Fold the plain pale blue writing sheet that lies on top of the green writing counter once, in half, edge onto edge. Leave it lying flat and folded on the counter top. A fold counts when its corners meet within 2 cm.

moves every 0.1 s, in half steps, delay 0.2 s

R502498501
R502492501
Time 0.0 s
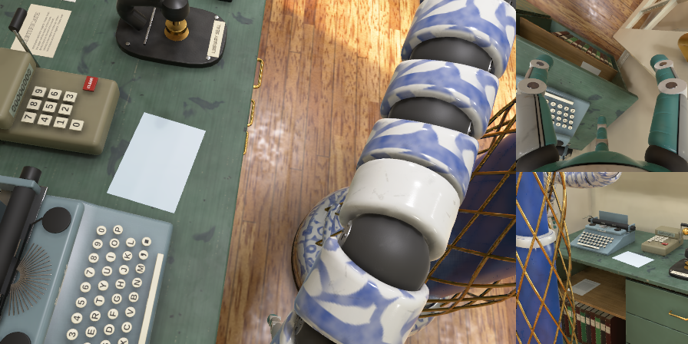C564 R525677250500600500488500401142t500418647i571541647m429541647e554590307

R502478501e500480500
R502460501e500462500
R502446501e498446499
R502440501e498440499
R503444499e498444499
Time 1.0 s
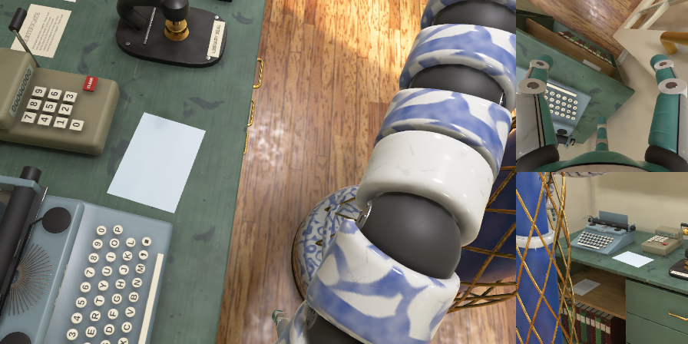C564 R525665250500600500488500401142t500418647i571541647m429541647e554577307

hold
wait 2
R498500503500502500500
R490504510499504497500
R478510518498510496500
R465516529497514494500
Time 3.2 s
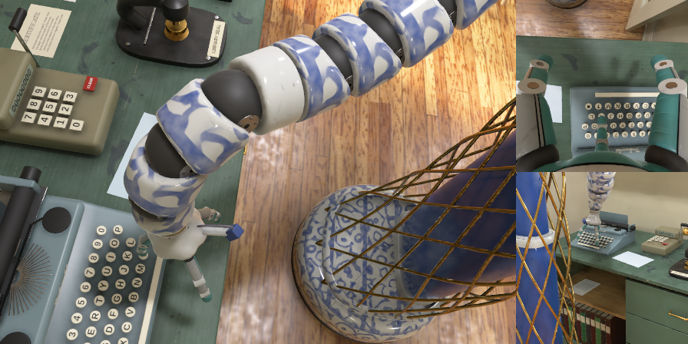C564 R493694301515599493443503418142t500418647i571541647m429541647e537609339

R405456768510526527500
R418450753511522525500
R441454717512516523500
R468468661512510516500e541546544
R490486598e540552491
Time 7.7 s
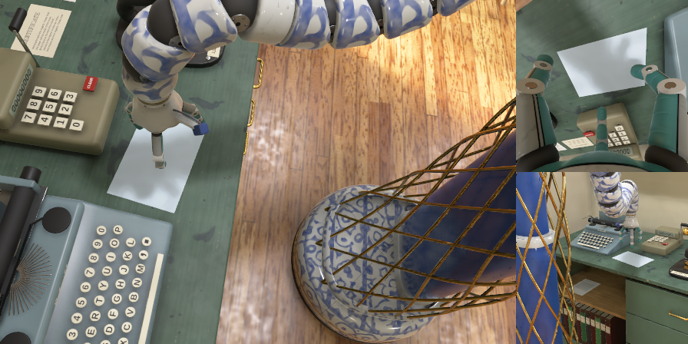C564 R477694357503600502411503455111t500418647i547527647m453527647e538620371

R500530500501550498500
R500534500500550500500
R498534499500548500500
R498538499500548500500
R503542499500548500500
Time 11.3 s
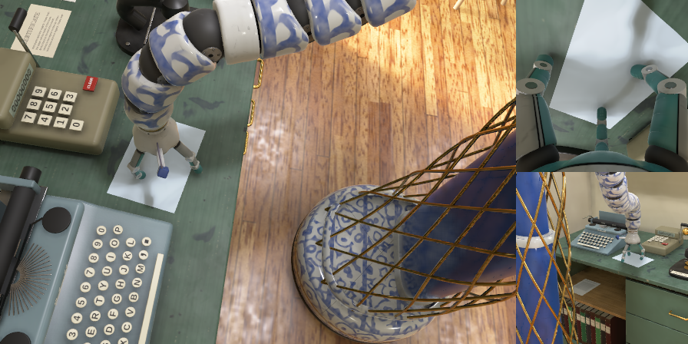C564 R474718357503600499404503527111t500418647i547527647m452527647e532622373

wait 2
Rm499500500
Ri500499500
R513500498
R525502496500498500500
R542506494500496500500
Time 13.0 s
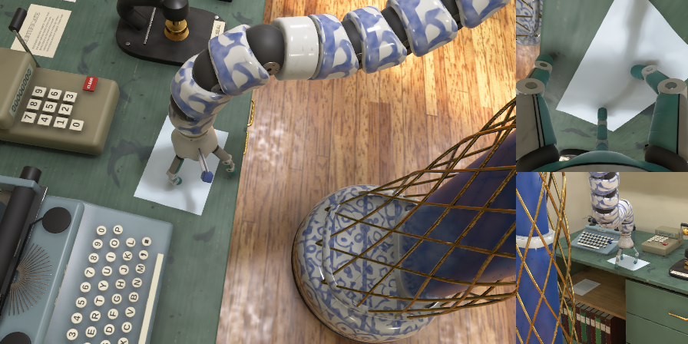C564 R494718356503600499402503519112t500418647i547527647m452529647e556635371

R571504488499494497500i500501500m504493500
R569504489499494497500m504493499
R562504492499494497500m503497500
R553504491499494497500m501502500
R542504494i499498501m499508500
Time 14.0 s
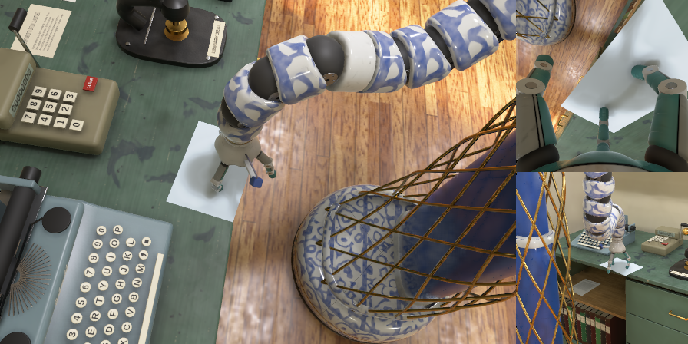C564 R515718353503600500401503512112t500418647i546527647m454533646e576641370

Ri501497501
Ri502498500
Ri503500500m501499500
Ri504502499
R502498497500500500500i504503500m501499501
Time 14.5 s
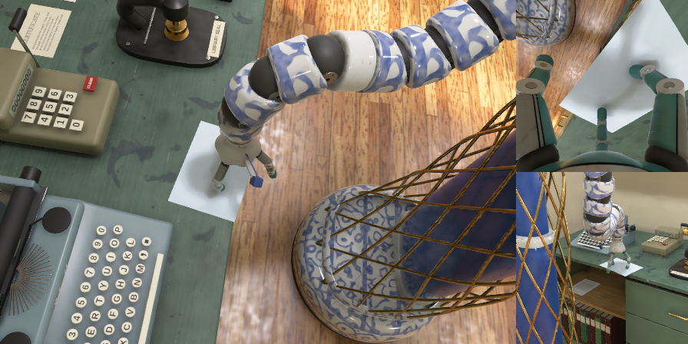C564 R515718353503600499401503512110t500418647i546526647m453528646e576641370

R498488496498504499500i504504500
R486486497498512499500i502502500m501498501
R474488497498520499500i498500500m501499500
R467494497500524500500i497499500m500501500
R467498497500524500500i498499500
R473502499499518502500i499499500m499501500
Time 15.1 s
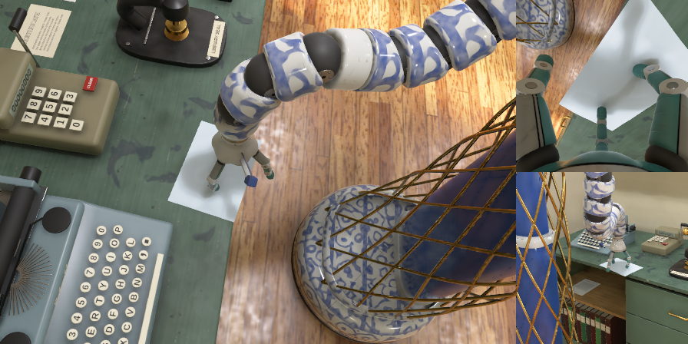C564 R512717353504600498402504520111t500418647i548528647m454526647e573639369

R482508499499512502500
R494510499
hold
hold
Rm500500499
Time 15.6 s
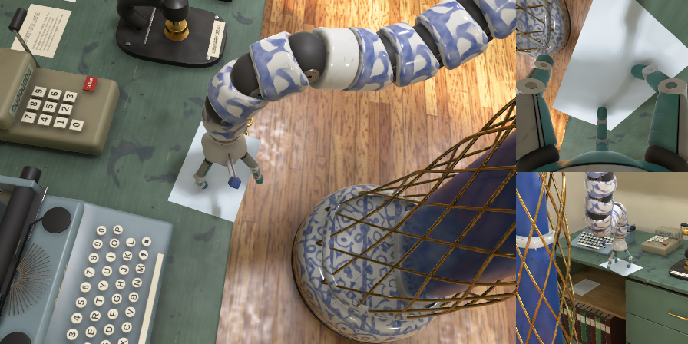C564 R508718353503600498404504528111t500418647i548528647m453527647e570639369

hold
hold
R503502499
R503504499
R501506498501502498500m500499501
Rm499499502
R503506499m500498503
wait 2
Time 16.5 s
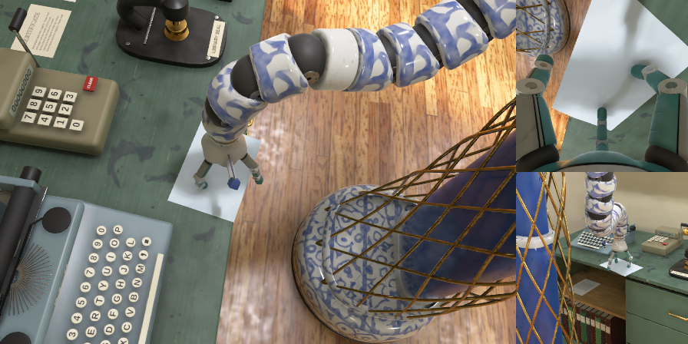C564 R508718353503600499404504529111t500418647i548527646m453527646e569638368

hold
R504508498498500499500m498500500
hold
R505506499499500497500m497501499
R509506500499496497500m498501498
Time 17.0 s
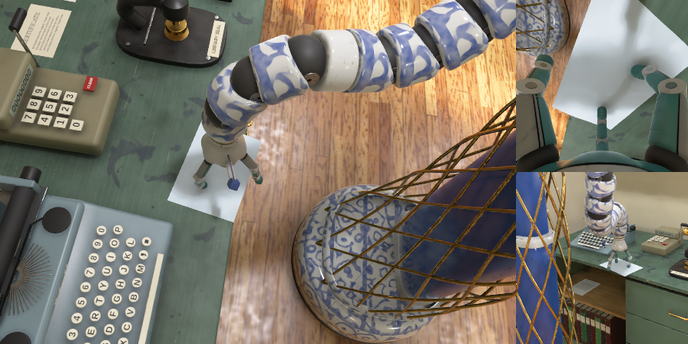C564 R508718353503600500404503529111t500418647i547527646m453527647e569638368

R513506501499492497500
R520506502501488498500i500498501m499500499
R525506500501486498500i499495502m501500501
R527506501501484498500i498493502
R525506500502484497500i497491502
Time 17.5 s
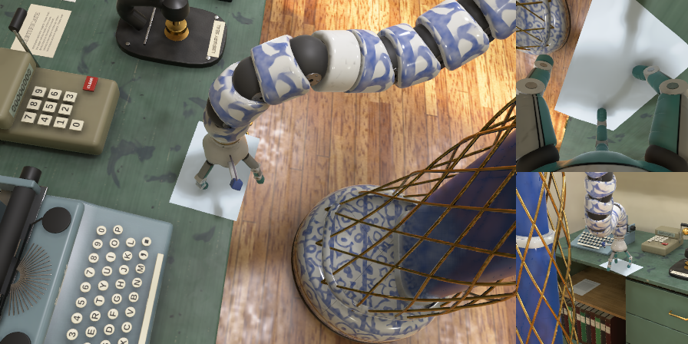C564 R509718353503600499403503525113t500418647i548530646m451528645e571639368

R522506501502484497500i495489501m501499501
R519506499502486497500i493488500
R516506500504488498500i492489499m501499500
R513504498504490498500i492494499m502498500
Ri494501499m503496500
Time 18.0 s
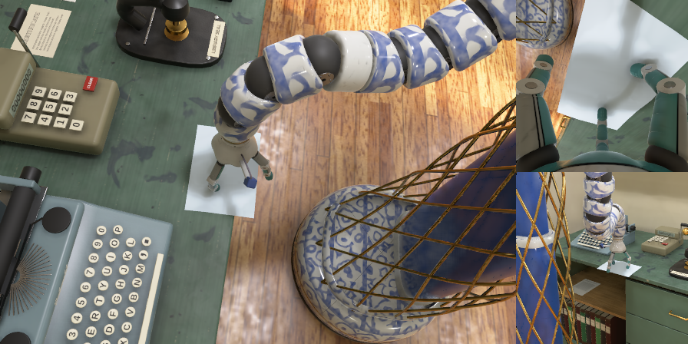C564 R513718353503600499401503515110t500418647i547522647m452529647e575641369

Ri498509500m501498500
Ri503515500
Ri506518500m500500501
Ri509516499
Ri508505501
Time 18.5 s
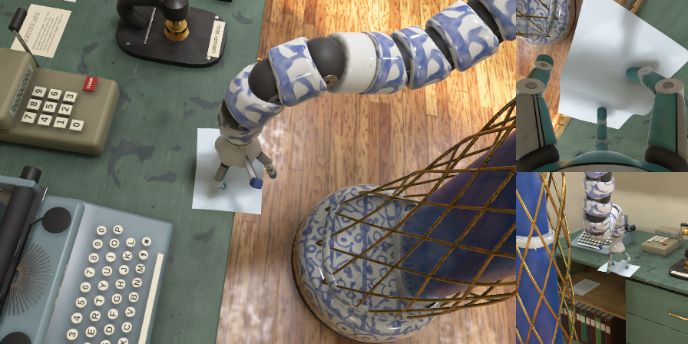C564 R515718353503600501401503512108t500418647i542528646m453527646e576641369

Ri508494501m500501500
Ri503488502m499501500
R501504498i497484502m499502500
Ri494482501m498502500
R503504499501500498500i492482500m499500500
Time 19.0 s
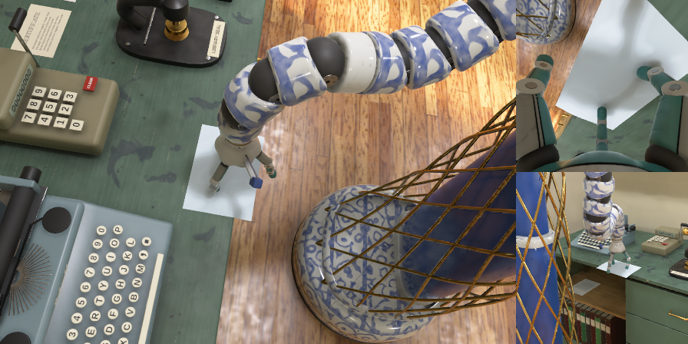C564 R514718354503600501401503512115t500418647i551534646m454527647e576641369

Ri489485499
Ri488493499
R501504498i490505500
Ri499513500m501497500
Ri508519500m501496500
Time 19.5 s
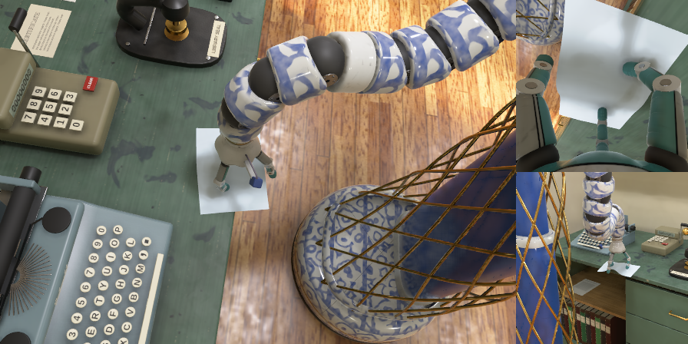C564 R515718354503600500401503512104t500418647i541514646m453528647e576641369

Ri509519500m502495500
Ri510518499
Ri510509500m502498500
Ri510500501m502501500
Ri507490502m501503501
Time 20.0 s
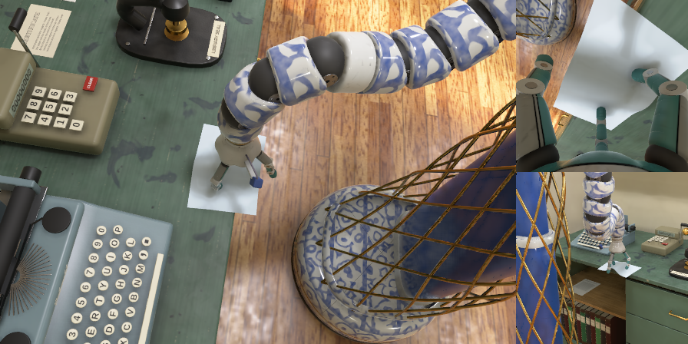C564 R515718354504600500401503512113t500418647i546536645m453525646e576641369

Ri501487503m500505501
Ri495483502m499506501
Ri493489501m497505500
Ri491494499m498500499
Ri490499499m499498499
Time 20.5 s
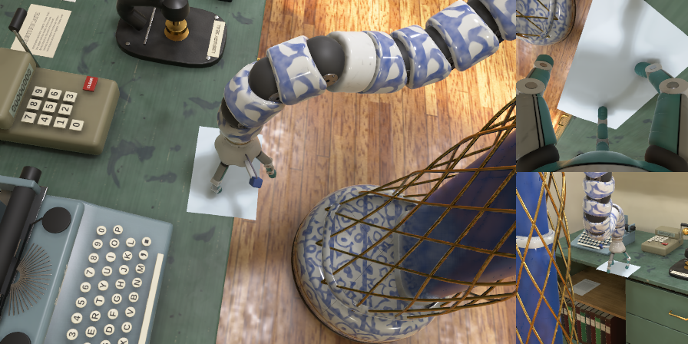C564 R514718354503600500401503512113t500418647i552526647m455529647e576641369

Ri488502499m500497500
Ri489505499
Ri492506499
Ri500504501
Ri506500501m500497500
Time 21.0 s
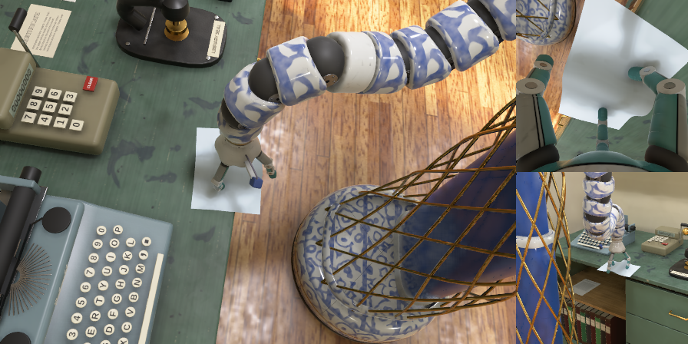C564 R515718353503600500401503512107t500418647i540528646m453529646e576641369

Ri512497501
R501496498i515495501m500499500
R502486497i516495500
R500476496i510498500
R499468497i499502500
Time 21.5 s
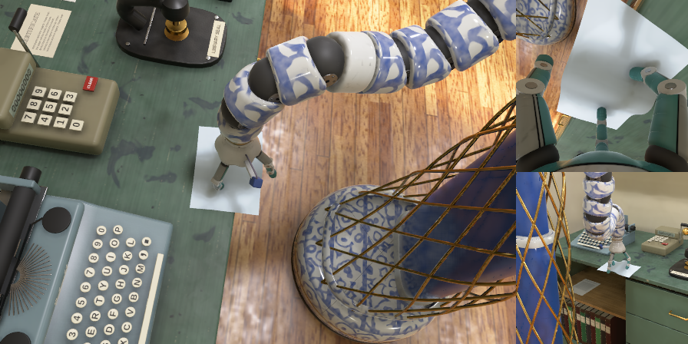C564 R515718354504600500401504512112t500418647i550525646m453527646e576641369

R501472498i493503501
Ri492503500
Ri495501500
hold
hold
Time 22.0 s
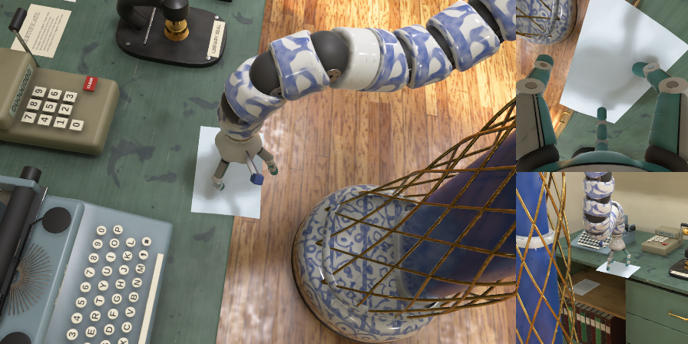C564 R515713353504600501401504512112t500418647i549527646m453527646e576639369

Ri499500500
hold
R503498499499500502500
R504502500500498509500
R507504500500496516500
R510508499500494525500
R513512501503492532500
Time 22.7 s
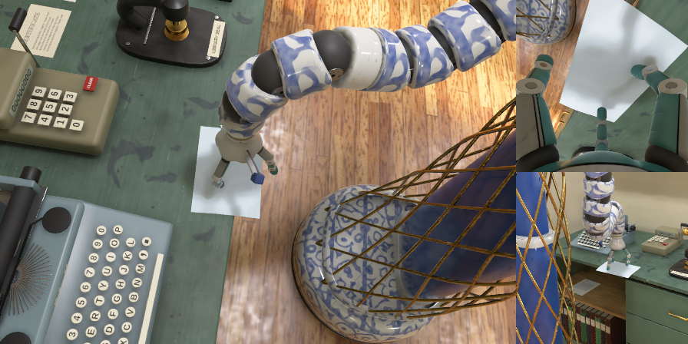C564 R515713354500600500401500511111t500418647i547527646m453527646e578640369

R512514500501492538500
R512514500502492540500
R512514500504494541500
R509514500504496541500
R507514500503498543500
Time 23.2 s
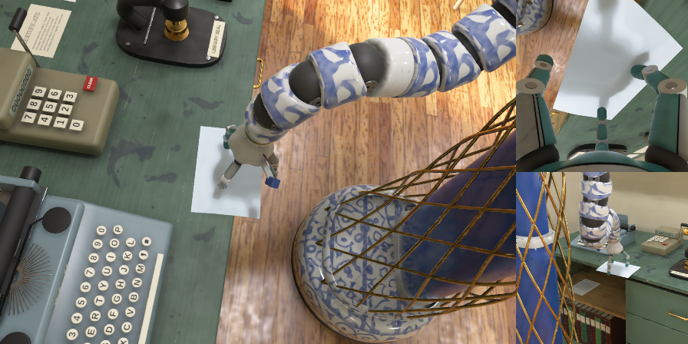C564 R516716354478597501403478506111t500418647i547527646m453527646e595646372

R507516500503498543500
R505516499503500543500
R504516498501500542500
R503518499501500539500
R504516498501498535500
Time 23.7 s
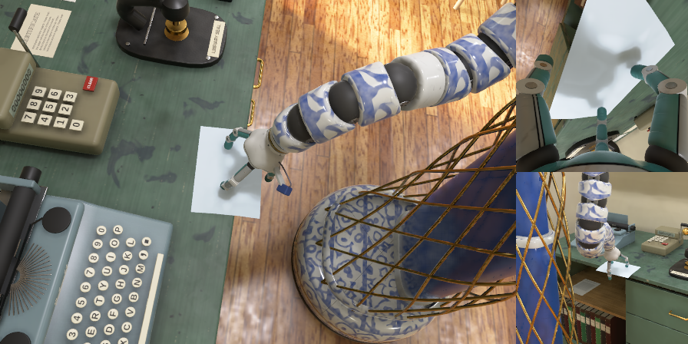C564 R516719354452588503412452505111t500418647i547527646m453527646e612651375

R502514497501498531500
R502512497501498522500
hold
hold
hold
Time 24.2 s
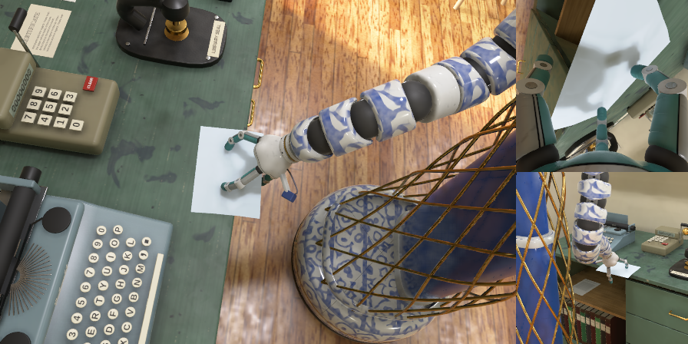C564 R516721354437578503423437504111t500418647i547527646m453527646e621654376

R500500500499500502500
hold
hold
R501504498
R501506498
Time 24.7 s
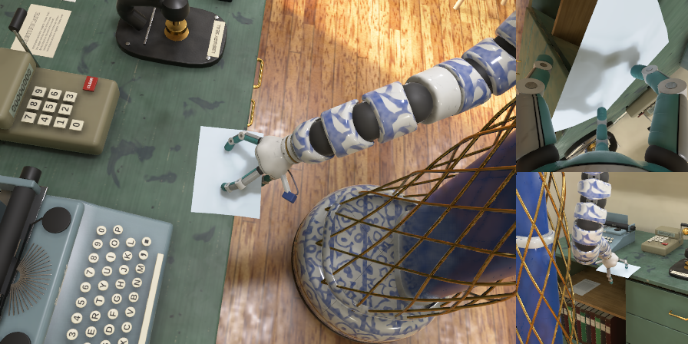C564 R516721354436577503423436504111t500418647i547527646m453527646e622654376

R501508498
R501506498
R501504498
hold
hold
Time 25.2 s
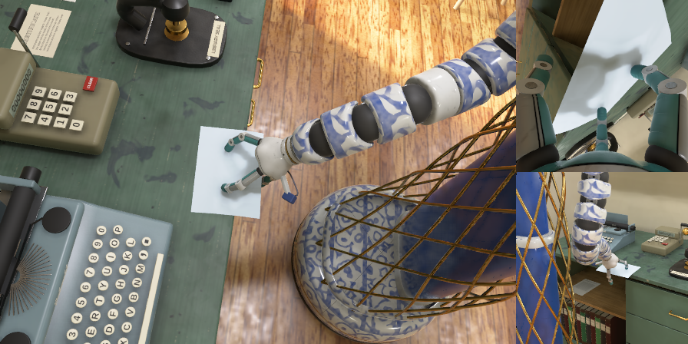C564 R516723354436577503423436504111t500418647i547527646m453528646e622655376

hold
Rt500505500
Rt500514503m501498500
Rt500522505m501498501
Rt500522504
Rt500517501m501497501
Rt500511499
Rt500510498
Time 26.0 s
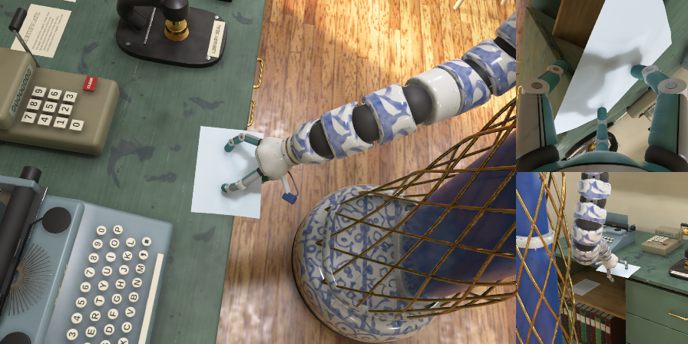C564 R516723354436577503423436504095t500442651i547527646m453527647e622655376

Rt500510498m501497500
Rt500511497m501497499
Rt500508497
Rm502497498
hold
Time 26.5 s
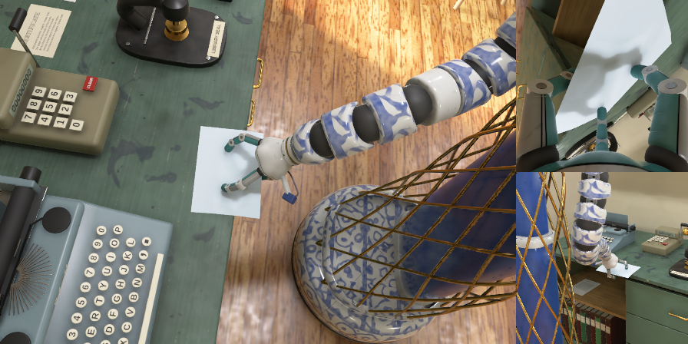C564 R516723354436577503424436504083t500459648i547527646m453527647e622655376

hold
R501500498500500496500m501498501
R498498499499500490500m500499502
R498496499499500481500m501498503
R498496499498500471500
R498496496498500464500m500498502
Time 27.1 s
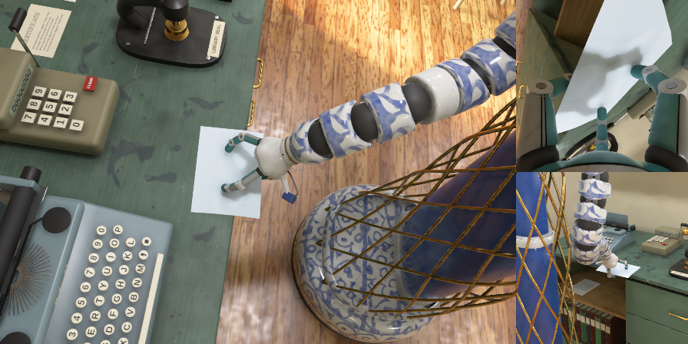C564 R516723354439579503421439504081t500462646i547527646m454527647e620654376

R498498496499500458500m499497501
R498500496498500455500m498495500
R499500497497500452500m499493498
R501502498497500452500i500498501m498491498
R498502499496500451500i500495501m499489498
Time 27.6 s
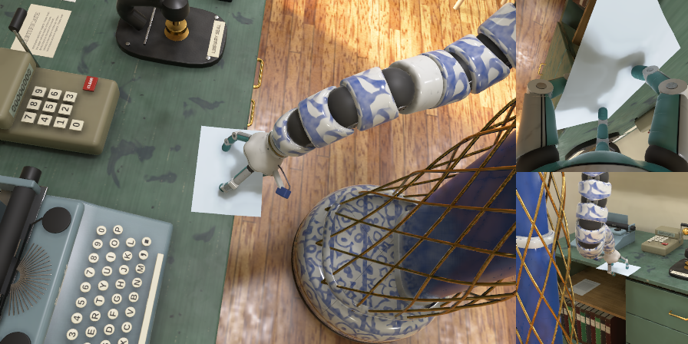C564 R516721354460592503408460505084t500462646i547530646m452530647e606650374

R498502499497500450500i499491502m502487498
R498504499497500450500i498488502m505487499
R500504500499500449500i498485502m508489501
R498506499499500449500
R500506500499500449500i499498500m504510503
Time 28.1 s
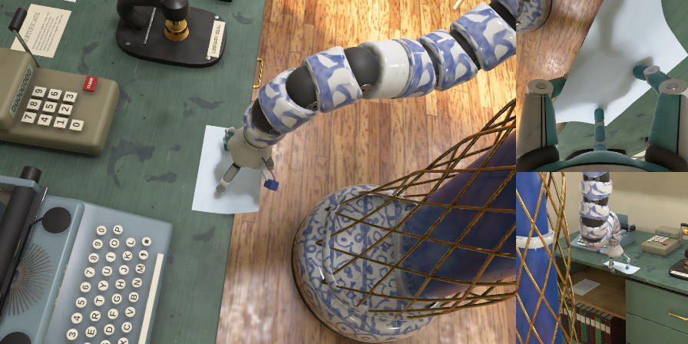C564 R515719354488599500401488505081t500462646i548528647m451520644e587644372

R498508499501498450500i497498500m504512502
R498508499500498452500i495500499m503512502
R497510498499498458500i493499501m504512502
R497512501499498462500i493497502m505511502
R500512500499498469500i494497504
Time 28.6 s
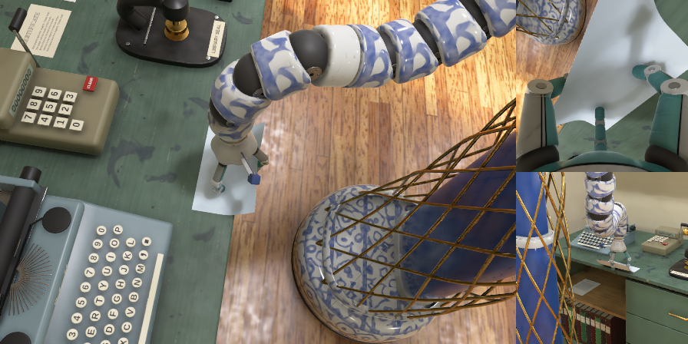C564 R515717354517599499402517506081t500462646i548528645m453522645e565637370

R502514501499498477500
hold
Ri500501501m499505500
Ri499501500m497508500
Ri498501500m495510499
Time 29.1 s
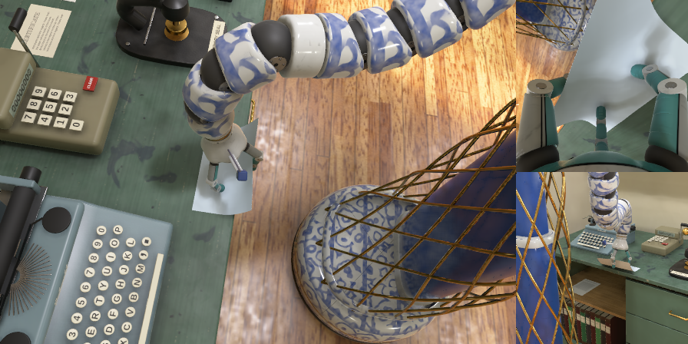C564 R514716354528596498404528506080t500462646i548527647m455524647e556634371

Ri497501501m493513500
Ri496500502m495514500
Ri495500503m496515500
R507518500502498497500
R507514500502498501500
R509514500502498508500
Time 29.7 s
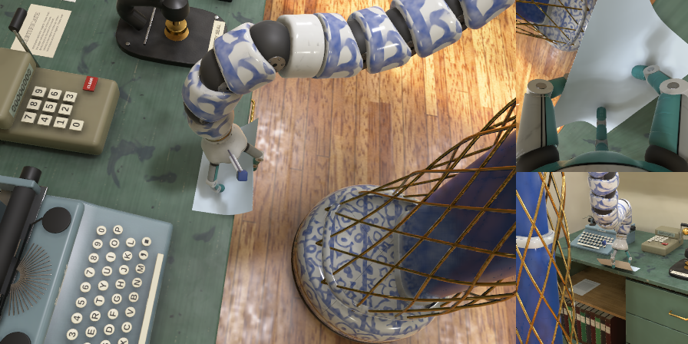C564 R514716354528596497404529505081t500462646i547528646m454527645e556634371

R510516499503498518500
R512518500504498525500
R513520501504498532500i501499498m500491502
R512522500504500537500i502498497m502485502
R513522501505500540500i504499497m505483502
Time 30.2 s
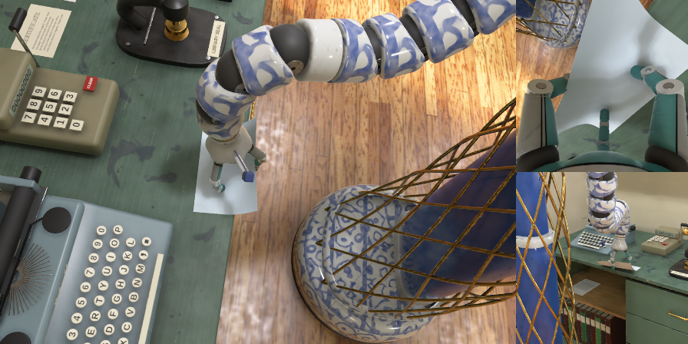C564 R515717354516599498401516505085t500462646i546528648m452536646e568639371

R514520499502500540500i502500499m505483501
R513520498501500542500i500501501m505484500
R514522499500500541500m505489500
R510522499499500543500m505494500
R512524500500500541500i499500501m505504501
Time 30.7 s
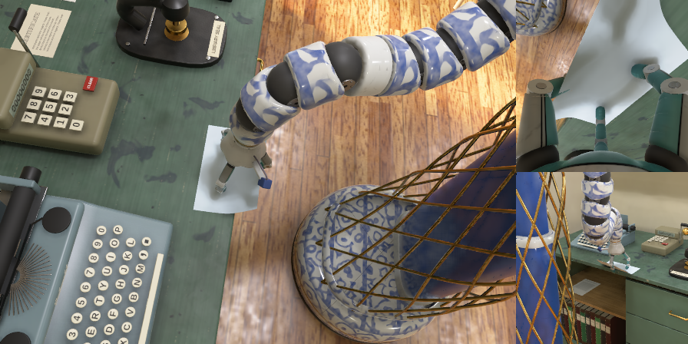C564 R515719354487599502401487505080t500462646i548527645m453520647e589645371

R508524498499500543500i498500501m504511501
R505524499499500543500m500514501
R504524500499498543500i497498501m498515500
R503522499500498541500i497496502m495511499
R503520499501500538500i496492502m496500499
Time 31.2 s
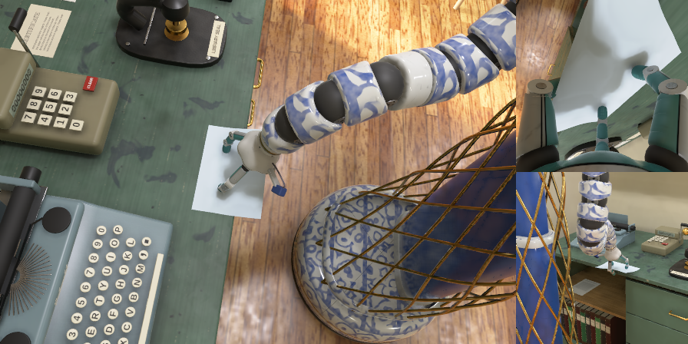C564 R515721354462592503408462505081t500462646i548529646m456529647e605650374

R503518499502500533500i496490501m499492500
R503516499503500527500i495488500m500490500
R502512497502500520500i494485499m501493500
Ri495484499m501495500
Ri496484498m503492500
